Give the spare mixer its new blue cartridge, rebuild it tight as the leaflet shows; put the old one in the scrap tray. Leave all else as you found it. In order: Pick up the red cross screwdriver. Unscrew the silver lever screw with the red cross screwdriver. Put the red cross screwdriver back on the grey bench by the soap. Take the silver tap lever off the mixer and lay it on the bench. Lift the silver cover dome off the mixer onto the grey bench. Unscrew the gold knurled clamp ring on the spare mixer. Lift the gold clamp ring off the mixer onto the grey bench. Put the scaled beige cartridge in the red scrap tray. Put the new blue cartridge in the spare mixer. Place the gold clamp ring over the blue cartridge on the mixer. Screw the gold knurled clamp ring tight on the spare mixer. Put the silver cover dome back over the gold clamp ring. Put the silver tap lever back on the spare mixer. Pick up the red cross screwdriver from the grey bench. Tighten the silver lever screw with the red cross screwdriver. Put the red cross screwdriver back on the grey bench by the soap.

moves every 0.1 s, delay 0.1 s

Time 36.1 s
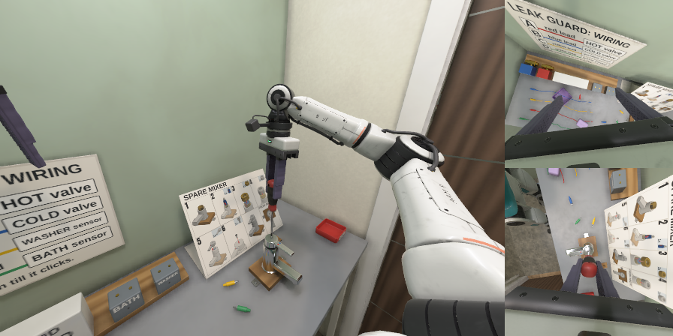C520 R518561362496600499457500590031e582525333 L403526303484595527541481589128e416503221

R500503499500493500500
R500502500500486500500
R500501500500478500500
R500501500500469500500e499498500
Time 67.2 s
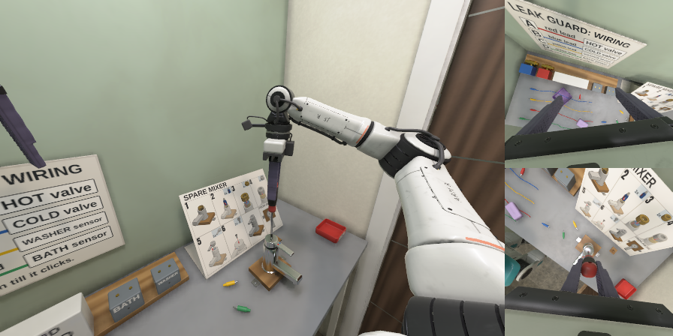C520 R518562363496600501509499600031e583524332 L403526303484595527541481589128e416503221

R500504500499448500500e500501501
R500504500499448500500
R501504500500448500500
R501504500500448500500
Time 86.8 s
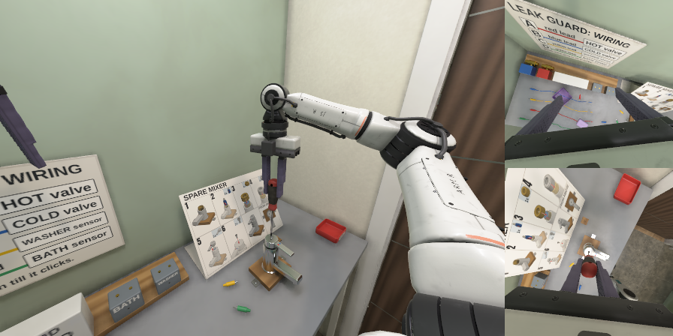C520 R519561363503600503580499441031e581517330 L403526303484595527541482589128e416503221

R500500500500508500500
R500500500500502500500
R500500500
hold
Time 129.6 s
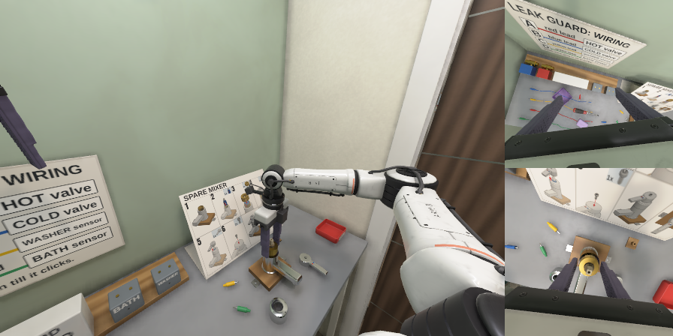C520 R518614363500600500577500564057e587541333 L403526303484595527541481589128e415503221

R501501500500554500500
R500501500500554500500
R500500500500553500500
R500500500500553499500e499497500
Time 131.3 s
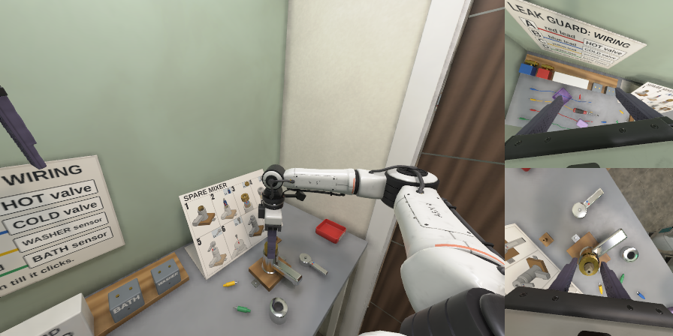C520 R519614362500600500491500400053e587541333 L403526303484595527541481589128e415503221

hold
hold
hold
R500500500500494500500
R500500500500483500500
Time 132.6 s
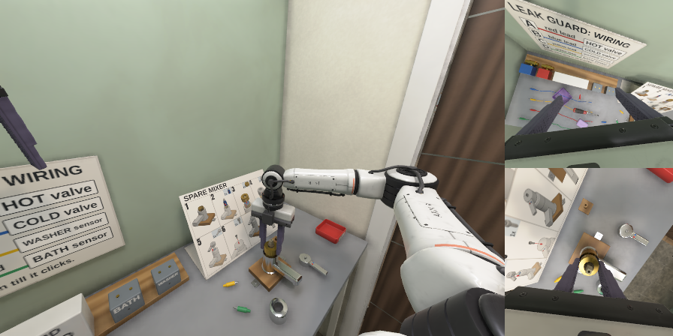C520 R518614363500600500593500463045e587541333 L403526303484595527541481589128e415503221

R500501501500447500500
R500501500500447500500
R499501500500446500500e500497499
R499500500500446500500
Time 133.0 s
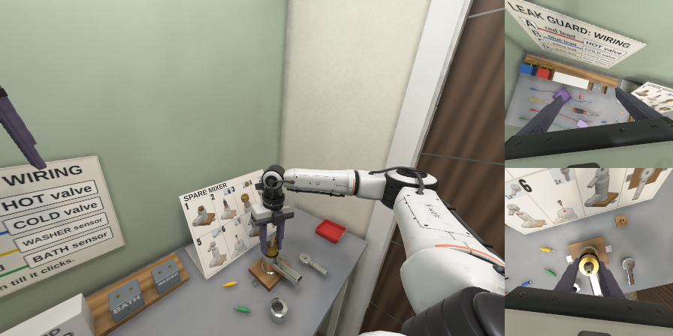C520 R518614363500600500590500543045e587542333 L403526303484595527541481589128e415503221

R499500500500446500500
R499500500500446500500
R499500500500446500500
R499500500500446500500
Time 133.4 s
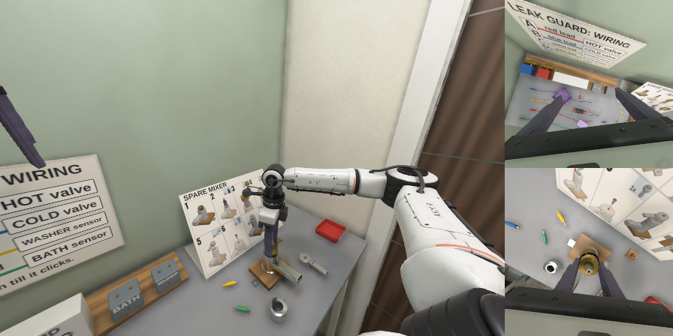C520 R518613363500600500529500596045e587541333 L403526303484595527541481589128e416503221

R499500500500447500500
R499500500500447500500e500497500
R499500500500446500500e500497500
R499500500500446500500e500499500
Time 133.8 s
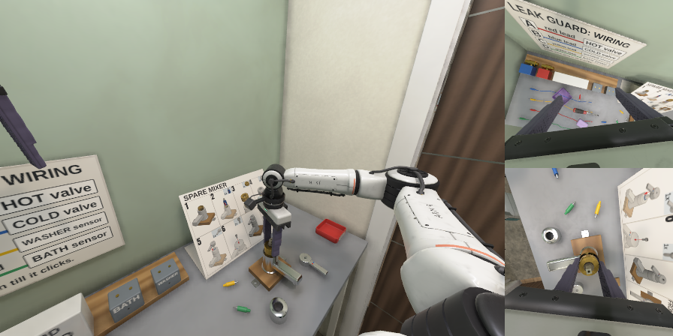C520 R518614362500600500450500586045e587542333 L403526303484595527541481589128e415503221

R499500500500446500500
R499500500500446500500
R499500500500446500500
R499500500500446500500
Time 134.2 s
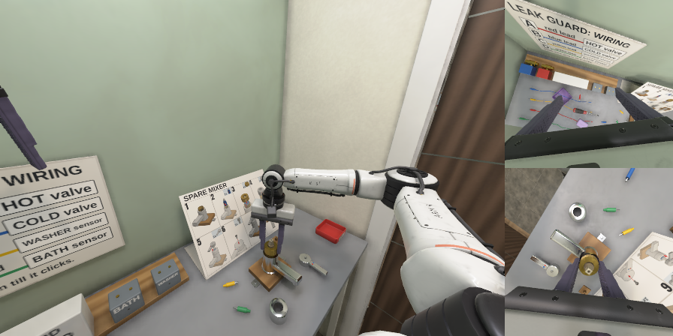C520 R518614362500600500401500511045e587542333 L403526303484595527541481589128e415503221

R499500500500447500500
R499500500500447500500e500497499
R500500500500452500500
R500500500500463500500
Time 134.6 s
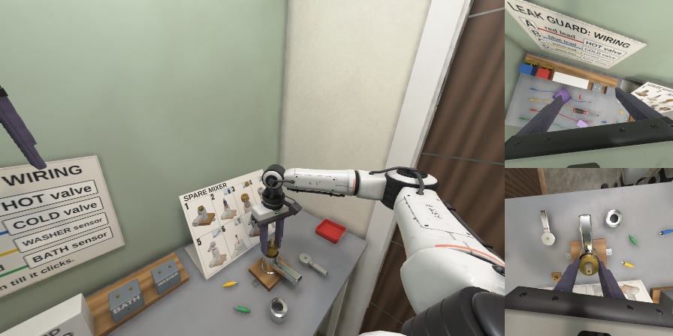C520 R518613362500600500418500442045e587542333 L403526303484595527541481589128e415503221

R500500500500477500500
R500500500500490500500
hold
hold
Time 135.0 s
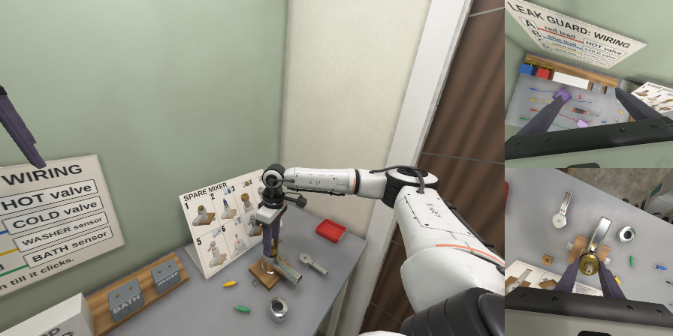C520 R519613362500600500446500416045e587541333 L403526303484595527541481589128e416503221

R500500500500500500514
R500500500500500500512
hold
hold
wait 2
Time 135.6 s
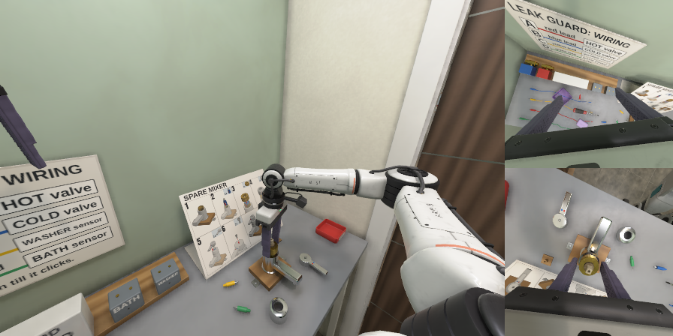C520 R519613362500600500446500416057e587541333 L403526303484595527541481589128e416503221

R500500500500502500500
R500500500500512500500
R500500500500524500500
R500501500500537500500
R500501501500548500500
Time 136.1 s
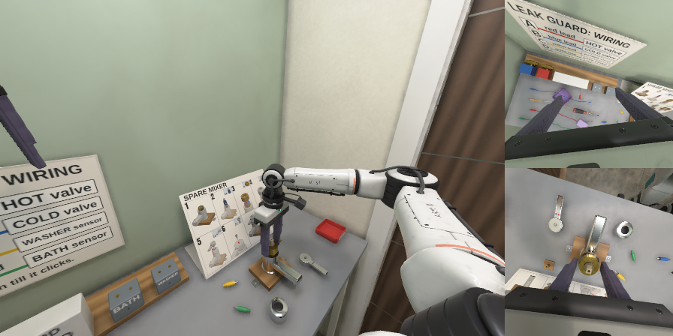C520 R519613362500600500431500428057e587542333 L403526303484595527541481589128e415503221

R500500501500553500500
R500499500500554500500e499497500
R500500500500554500500e500496500
R500500500500553501500
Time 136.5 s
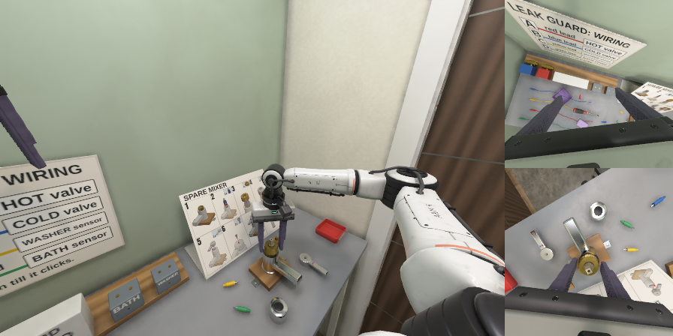C520 R518613362500600500400500497057e587542333 L403526303484595527541481589128e415503221

R500500500500553500500
R500500500500554500500
R500500500500554500500
R500500499500553500500
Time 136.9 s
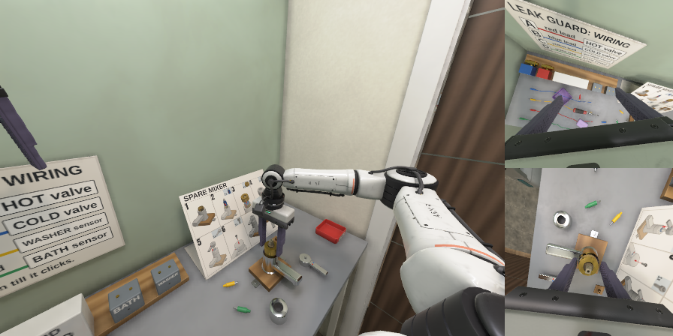C520 R518614362500600500430500572057e587542333 L403527303484595527541481589128e415503221

R500500499500553500500e500497499
R499499500500554501500
R499499500500554500500
R501500500500554500500
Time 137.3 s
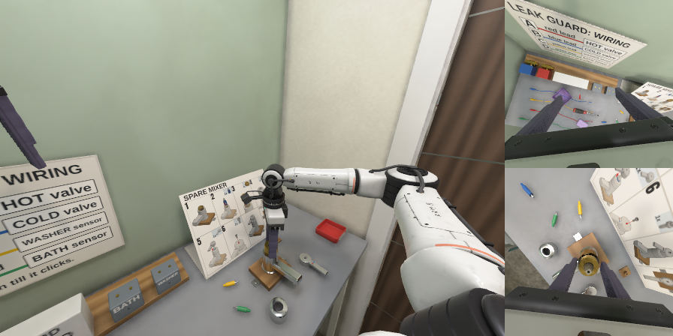C520 R518613363499600500505500600057e587541333 L403526303484595527541481589128e416503221

R501501500500553500500
R500500500500553500500
R500500500500554500500e499497500
R500500500500554500500
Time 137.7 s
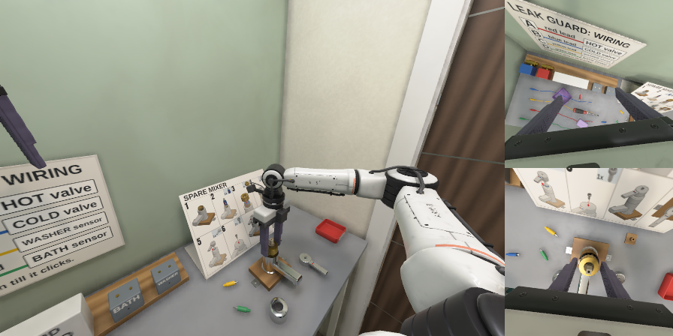C520 R518613363500600500583500555057e587541333 L403526303484595527541481589128e415503221

R500500500500553500500
R500500500500553500500
R500500500500554500500
R500500499500554500500
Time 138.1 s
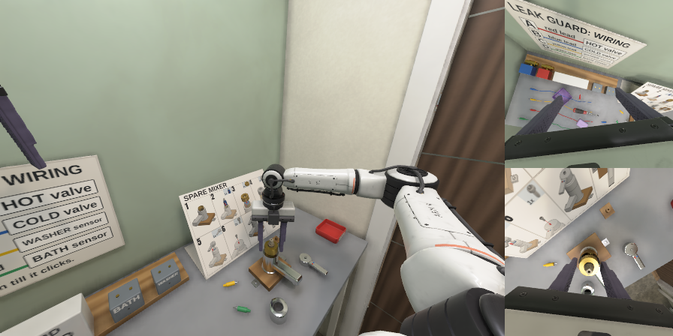C520 R518613363500600500599500486057e587541333 L403526303484595527541481589128e415503221

R500500500500553499500e499497500
R500500501500553499500e498496501
R499499501500554500500e499499500
R500500500500552500500
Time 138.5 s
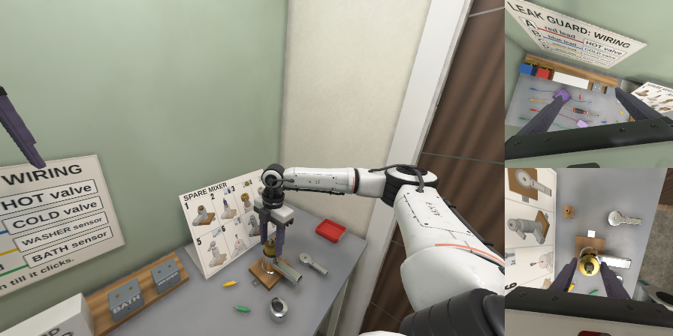C520 R519613363501600500548500412057e587541333 L403526303484595527541481589128e416503221

R500500500500542500500
R500500500500530500500
R500500500500516500500
hold
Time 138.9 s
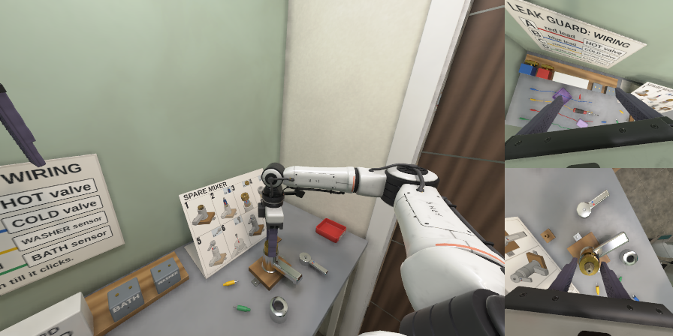C520 R519612363500600500496500400057e587540333 L403525303484595527541482589128e416502221

hold
R500500499500500500477
hold
R500500500
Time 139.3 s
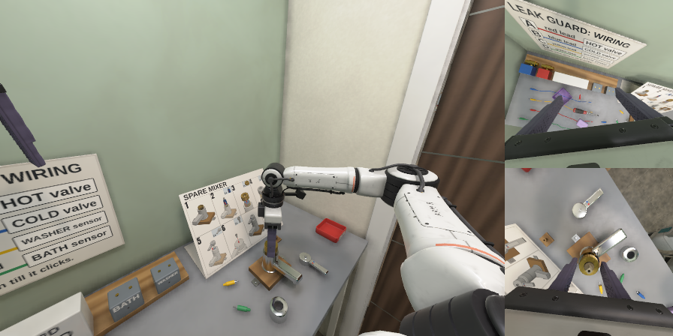C520 R519612362501600500491500400057e587540333 L403525303484595527541481589128e416502221

hold
hold
hold
R500500500500498500500
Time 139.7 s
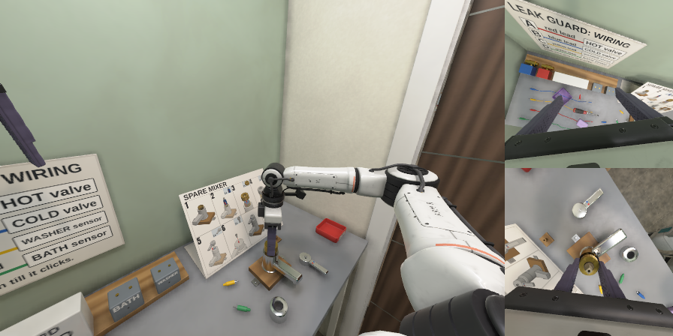C520 R519612362501600500491500400045e587540333 L403525303484595527541481589128e416502221

R500500500500488500500
R500500500500476500500
R500500500500463500500
R500500500500452500500e500497500
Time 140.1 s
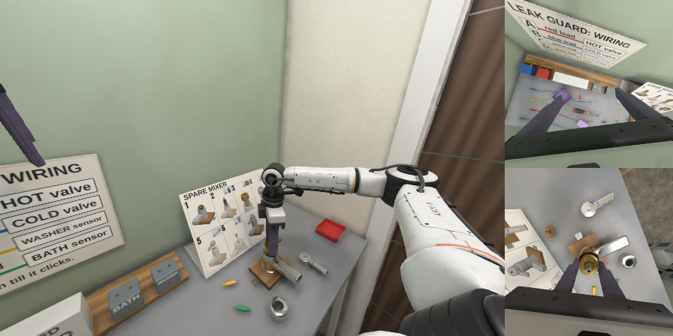C520 R519612363501600500527500404045e587541333 L403525303484595527541481589128e416502221

R500500500500447500500
R500500500500446500500
R500500500500446500500
R500500500500447500500
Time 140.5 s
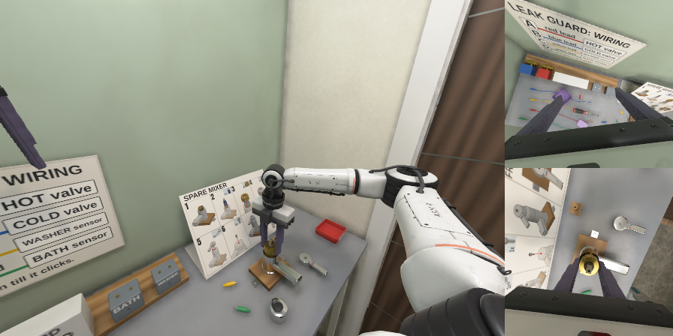C520 R518613363500600500583500445045e587541333 L403526303484595527541481589128e415503221

R500500501500447500500
R500500501500446500500
R500500501500446500500e499497500
R499500501500446500500
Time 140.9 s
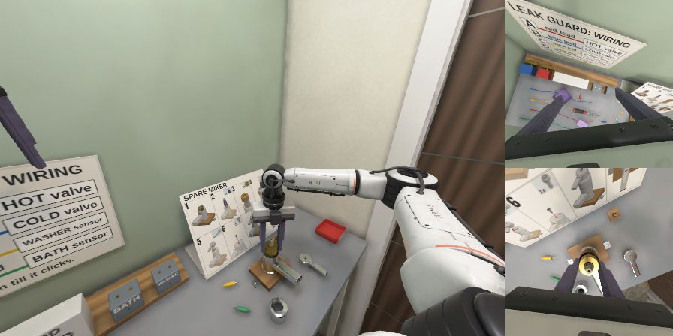C520 R518613363500600500594500534045e588542333 L403526303484595527541481589128e415503221

R499500501500446500500
R499500501500446500500
R499500501500447500500
R499501501500447500500
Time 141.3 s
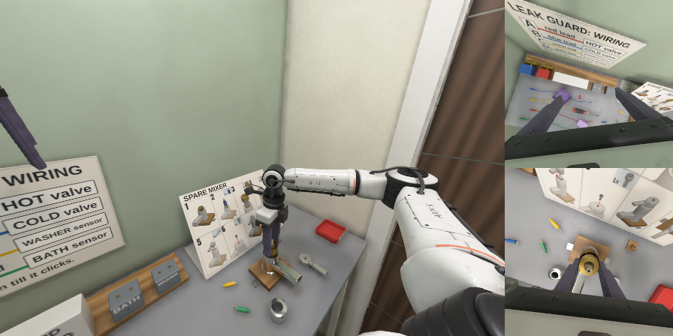C520 R518613363500600500548500588045e587542333 L403526303484595527541481589128e415503221

R498501500500446500500
R498501500500446500500e499497500
R498501500500446500500e499496500
R499500500500446500500
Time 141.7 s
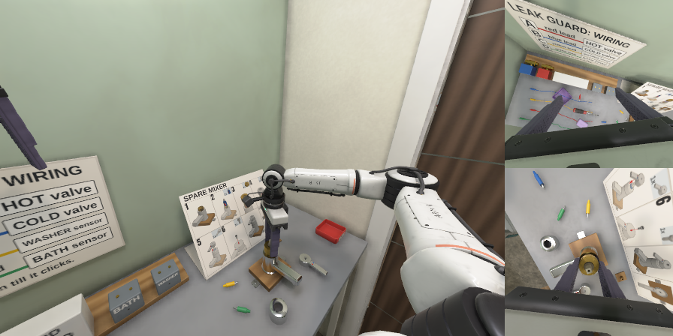C520 R518613362500600500468500595045e587542333 L403526303484595527541481589128e415503221

R499500500500446500500
R499500500500446500500
R499500500500446500500
R499501499500446500500
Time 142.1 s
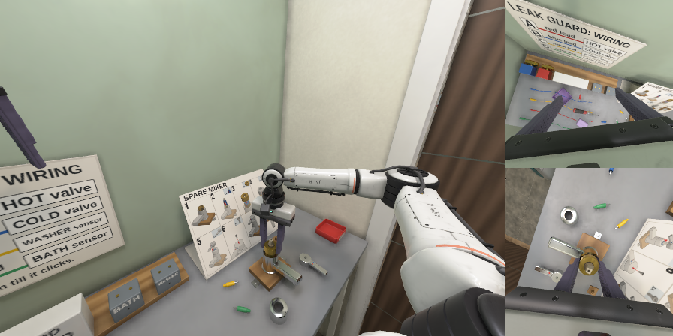C520 R518613362500600500405500531045e587542333 L403526303484595527541481589128e415503221

R499501499500447500500
R499501499500447500500e499497500
R499501499500446500500
R499500500500448500500
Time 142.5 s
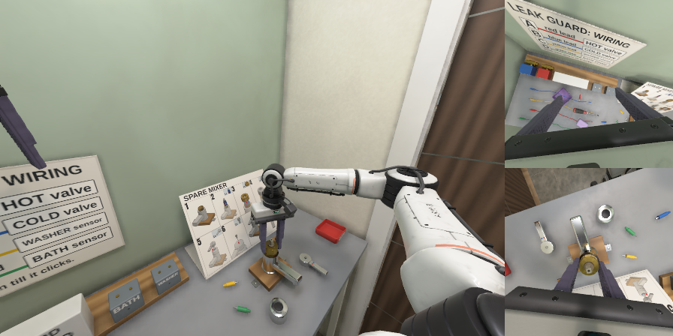C520 R518613362500600500408500460045e587542333 L403526303484595527541481589128e415503221

R500501500500458500500
R500501500500470500500
R500501500500484500500
R500501500500495500500
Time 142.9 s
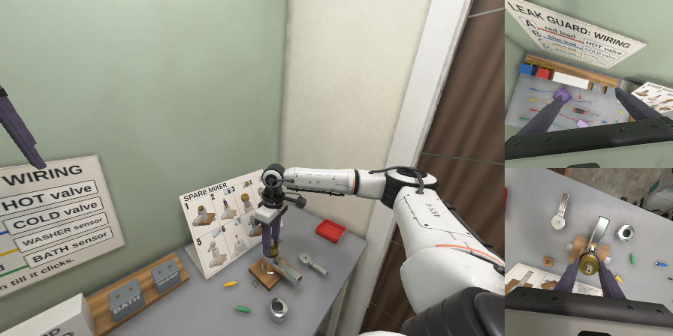C520 R519613362500600500444500417045e587542333 L403526303484595527541481589128e415503221

R500501500500499500500
hold
R500501500500500500514
R500501500500500500512
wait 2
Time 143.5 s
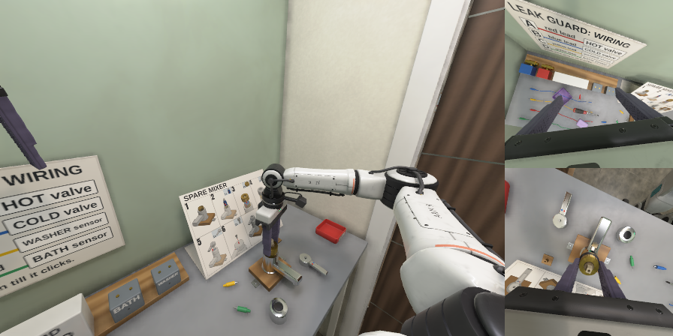C520 R519613362500600500446500416045e587542333 L403526303484595527541481589128e415503221

hold
hold
R500499500500502500500
R500500500500512500500
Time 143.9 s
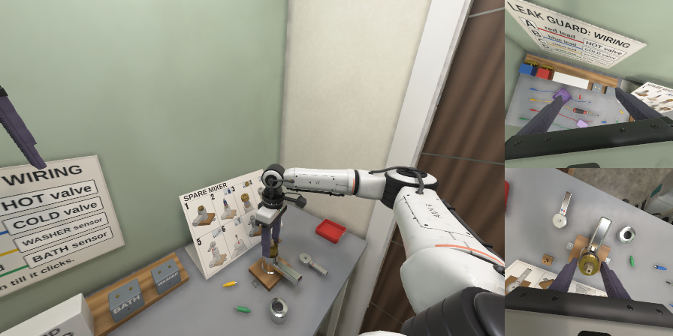C520 R519613362500600500445500416057e587542333 L403526303484595527541481589128e415503221

R500500500500524500500
R500500500500537500500
R500500500500548500500e501497499
R500500500500553500500
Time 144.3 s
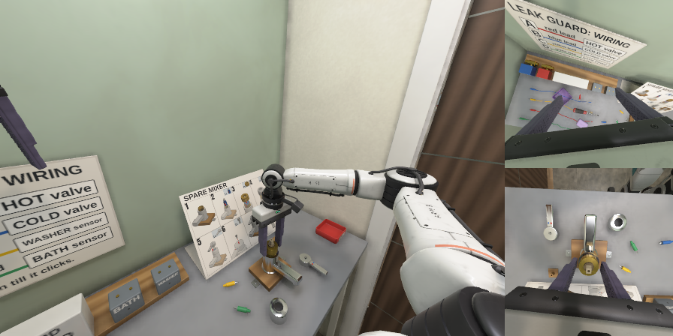C520 R519613362500600499414500448057e587542333 L403526303484595527541481589128e415503221

R500500500500553501500
R500501500500553500500
R500500500500554500500
R500499500500554500500
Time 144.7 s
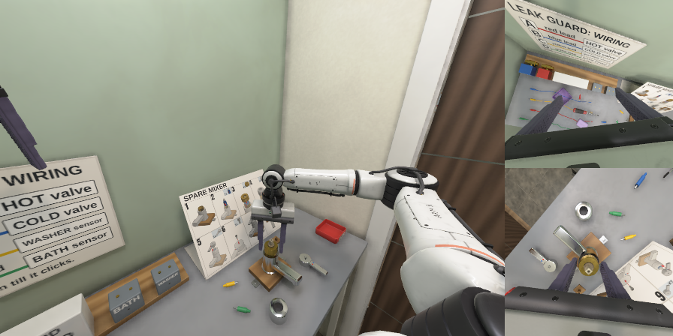C520 R518613362500600500404500528057e587542333 L403526303484595527541481589128e415503221

R500500500500554500500e500497499
R499500500500553500500
R499500500500553500500
R501500499500554500500
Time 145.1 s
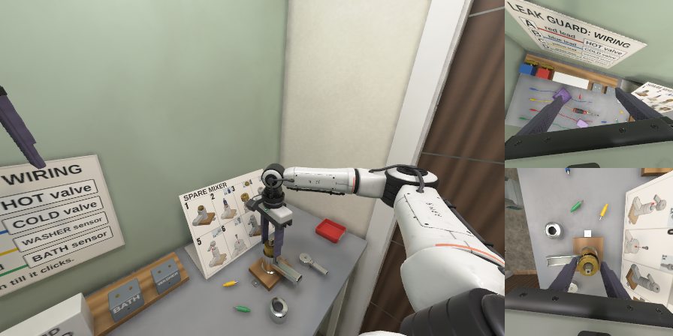C520 R518613362500600500455500589057e587541333 L403526302484595527541481589128e416503221

R501500500500554500500
R500500500500553500500
R500500500500553500500
R500500500501554500500e501497499
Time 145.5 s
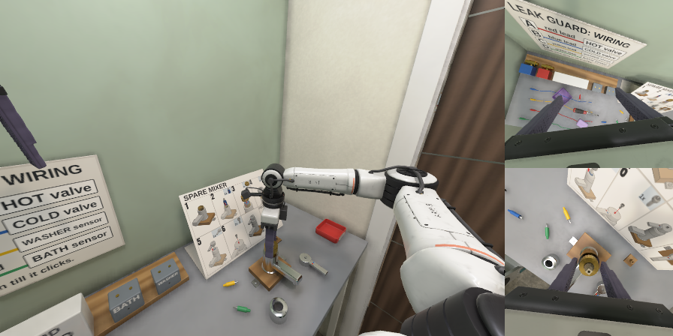C520 R518613362500600500535500593057e587542333 L403526303484595527541481589128e416503221

R500500500501554500500e501496499
R500500500500553500500
R500500500500553500500
R500500500500554500500
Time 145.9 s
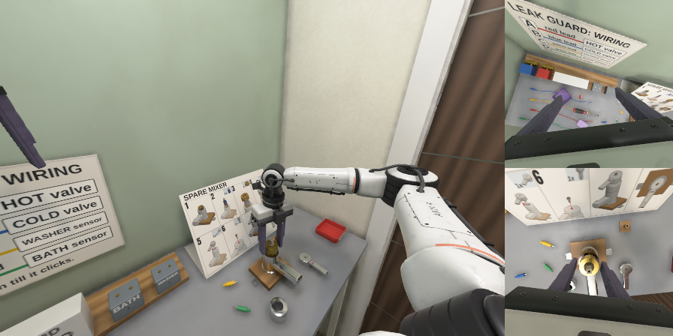C520 R518613363500600500593499537057e587541333 L403526303484595527541481589128e416503221

R500500500500554500500
R500500500500554500500
R500500500500553500500e500497500
R500500500500553500500
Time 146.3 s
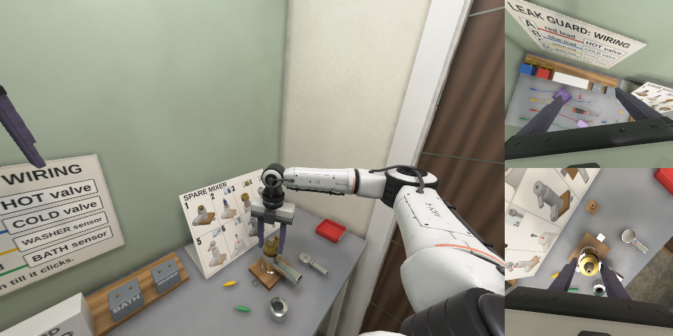C520 R519613363501600500585499448057e587541333 L403526303484595527541481589128e415503221

R499500500500554500500
R500500500500554500500
R500499500500551500500
R500500500500542500500
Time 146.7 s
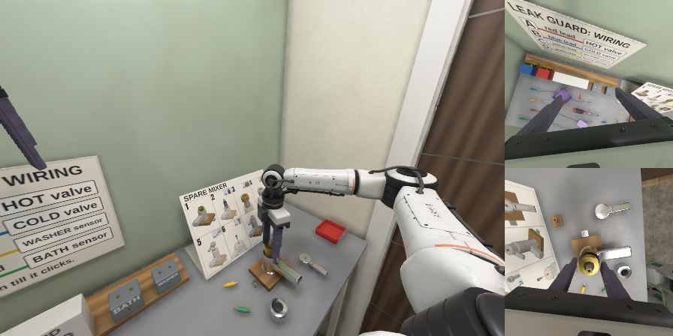C520 R519613362500600500520500402057e587542333 L403527303484595527541481589128e415503221

R500500500500530500500
R500500500500516500500
hold
hold
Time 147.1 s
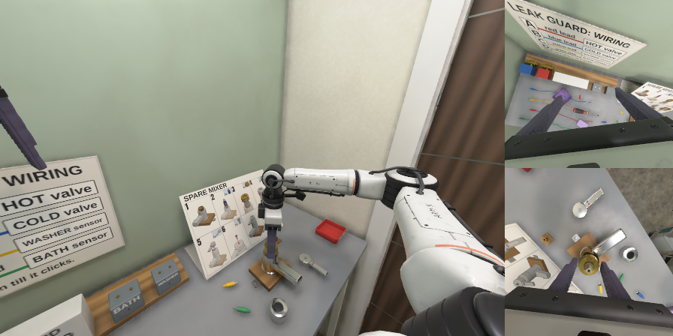C520 R519613362500600500491500400057e587542333 L403527303484595527541481589128e415503221

R500500500500500500477
hold
hold
hold
hold
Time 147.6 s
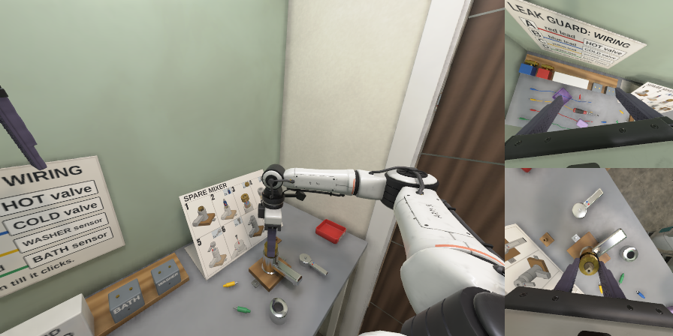C520 R519613362500600500491500400046e587542333 L403527303484595527541481589128e415503221

hold
R500500500500498500500
R500500500500489500500
R500500500500477500500e498496500
R500500500500464500500
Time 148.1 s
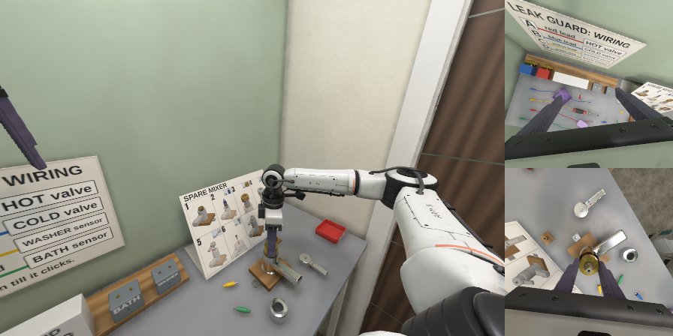C520 R519613362500600500499500400046e587542333 L403527303484595527541481589128e415503221

R500500500500454500500
R500500500500450500500
R500500501500450500500
R500500501500450500500
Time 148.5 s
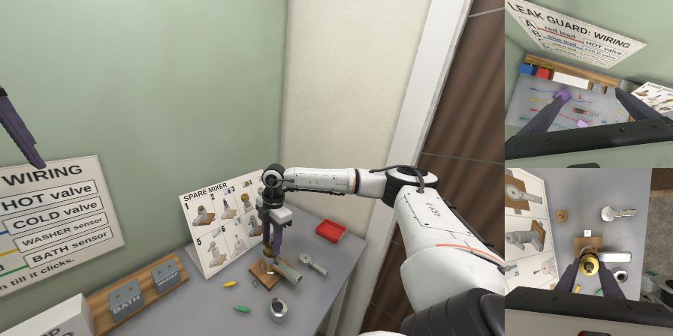C520 R518613363500600500567500426046e587541333 L403526303484595527541481589128e415503221

R500500501500449500500
R500500501500449500500
R500500501500449500500e499497500
R500500501500449500500
